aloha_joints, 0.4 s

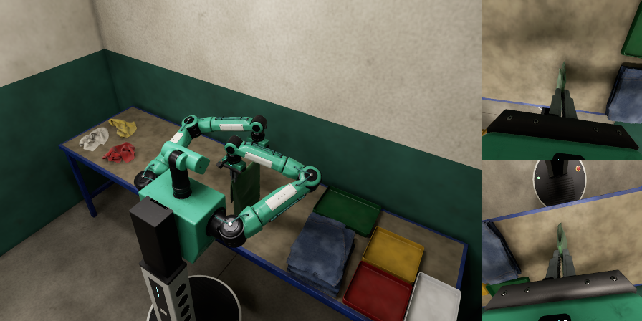R joints 107 26 -73 125 116 -100 104, 361 -53 353, 0 1 -100, 1 100 1, 7. L joints 105 9 -82 81 103 -102 -107, 575 -55 354, 0 0 -100, -2 -100 0, 4. Torso joints 617. Base. Camera -639 -777 1470, 64 44 -63, 56 -83 0
[1.836, 0.151, -1.438, 1.407, 1.804, -1.773, -1.860, 0.04, 1.863, 0.458, -1.283, 2.176, 2.029, -1.744, 1.810, 0.06, 0.617, 0.000, 0.000, 0.000]

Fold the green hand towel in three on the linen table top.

[1.801, 0.230, -1.453, 1.497, 1.782, -1.750, -1.858, 0.00, 1.838, 0.377, -1.329, 2.158, 1.970, -1.708, 1.851, 0.07, 0.616, 0.000, 0.000, 0.000]
